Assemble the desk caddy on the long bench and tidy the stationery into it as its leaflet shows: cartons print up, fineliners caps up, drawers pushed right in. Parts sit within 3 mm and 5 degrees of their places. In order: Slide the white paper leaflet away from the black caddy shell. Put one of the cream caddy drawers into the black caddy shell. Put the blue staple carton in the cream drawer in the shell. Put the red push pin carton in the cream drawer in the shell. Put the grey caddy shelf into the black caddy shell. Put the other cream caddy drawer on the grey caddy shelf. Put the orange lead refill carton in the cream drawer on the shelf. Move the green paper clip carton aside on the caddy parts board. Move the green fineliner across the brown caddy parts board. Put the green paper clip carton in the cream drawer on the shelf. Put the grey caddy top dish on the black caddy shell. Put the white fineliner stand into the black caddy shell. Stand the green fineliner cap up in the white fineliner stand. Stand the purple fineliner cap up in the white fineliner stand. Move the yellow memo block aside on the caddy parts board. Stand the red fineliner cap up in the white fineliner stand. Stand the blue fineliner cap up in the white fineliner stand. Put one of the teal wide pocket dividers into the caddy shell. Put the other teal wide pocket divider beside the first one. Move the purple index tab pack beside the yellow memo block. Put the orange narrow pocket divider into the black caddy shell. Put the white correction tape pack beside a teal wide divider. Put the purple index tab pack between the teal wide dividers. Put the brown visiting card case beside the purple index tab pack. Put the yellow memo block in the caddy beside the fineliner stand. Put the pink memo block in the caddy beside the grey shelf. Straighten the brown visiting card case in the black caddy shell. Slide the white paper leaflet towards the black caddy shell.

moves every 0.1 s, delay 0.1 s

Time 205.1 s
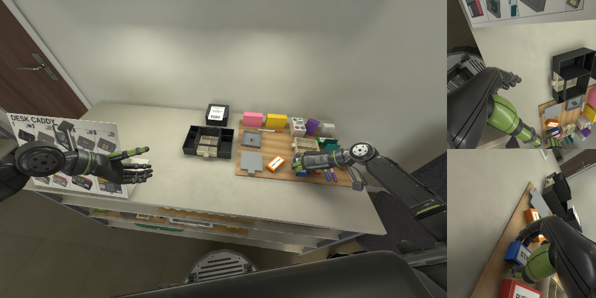C550 R586646340498596528401495511038t515520625i524573626m506573626r490540566l479540559e622591255 L440603324588524540529405493096t515512623i521394624m504394625r487393622l472396602e367563237 E492550

Rt500503499i500498499m500498499
Rt501512497i499495498m500495498r500500498l500500499
Rt502520495i499491498m500492497r500500497l501500497
Rt502522495i499490498m500491497
R499497499i499489498m499490497r500500497
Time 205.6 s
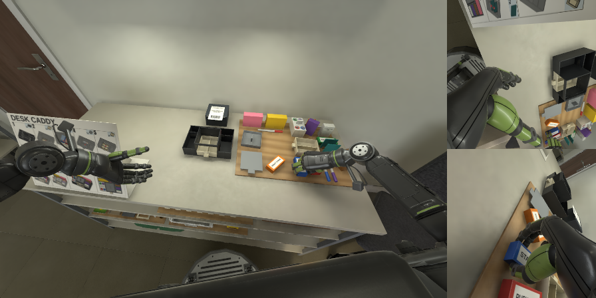C550 R586646340498596528401495511034t515522624i524571625m506571625r490540564l479540557e622591255 L440603324588524540529405493096t515512623i521394624m504394625r487393622l472396602e367563237 E492550

R499489499r500500497l500500498
R500480498i499488498m499489497l500500498
R500474498r500500497l500500498
R500473499r500500497l500501498
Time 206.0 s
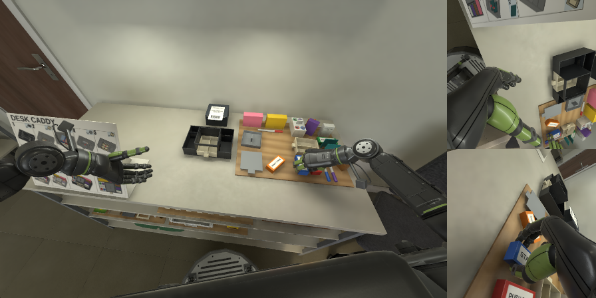C550 R586639340498596528401495511034t515522624i524571626m506571625r491540561l479540555e624587254 L440603324588524540529405493096t515512623i521394624m504394625r487393622l472396602e367563237 E492550

R500483499
R500493499t501522494i498489497r500501498l500501498
hold
hold
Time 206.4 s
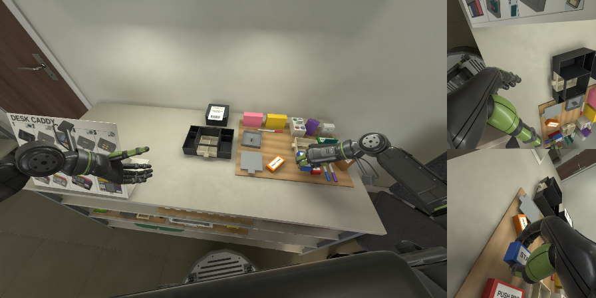C550 R586635340498596528401495511034t515522624i524570626m506571625r491541558l479541553e625585255 L440603324588524540529405493096t515512623i521394624m504394625r487393622l472396602e367563237 E492550

R483497499499500500500r499501499l500501499
R464494498
R449492499498500500500
R442491500497501501500r500501499l500500499
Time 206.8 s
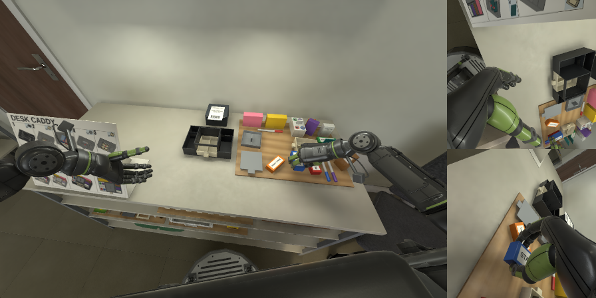C550 R575634339498596526401495511034t515522624i523570625m506571625r490541557l478542552e624586256 L439603324588524540529405493096t515512623i521394624m504394625r487393622l472396602e367563237 E492550

R440492501498501501500
R441493501498500501500
R442492500498500501500
R441491498498501501500
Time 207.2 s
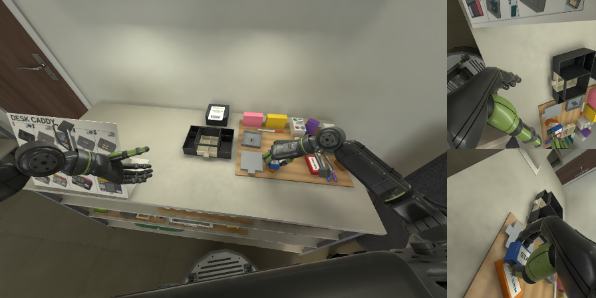C550 R549631340498598522401495512034t515522624i523570625m506571625r490542556l478542551e617594267 L440603324588524540529405493096t515512623i521394624m504394625r487393622l472396602e367563237 E492550

R440491497497501500500
R439492498497500500500
R440492500498500501500
R442493501498500501500
